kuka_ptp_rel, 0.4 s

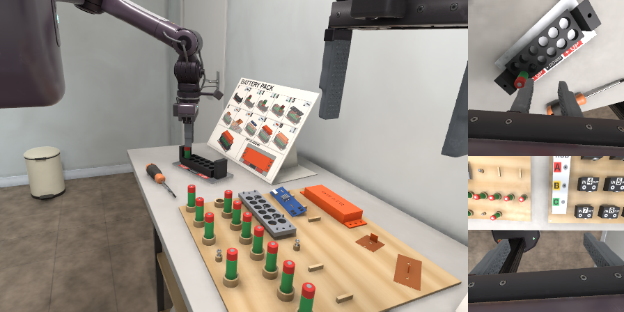R joints 1 127 6 125 -72 33 132, 363 -359 334, 0 0 -100, 0 -100 0, 110. L joints 98 58 -120 96 -66 2 -83, 471 336 103, 0 0 -100, -49 -87 0, 36. Torso joints 840. Base. Camera 118 -520 389, 49 81 -34, 86 -50 5

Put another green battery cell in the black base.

R: PTP_REL {A1 -0.11, A2 -0.04, A3 0.03, A4 0.09, A5 0.08, A6 -0.12, A7 0.13}
L: PTP_REL {A1 -2.49, A2 -8.68, A3 3.16, A4 11.90, A5 -0.98, A6 -5.37, A7 19.76}
SET_torso({t1 0.9})
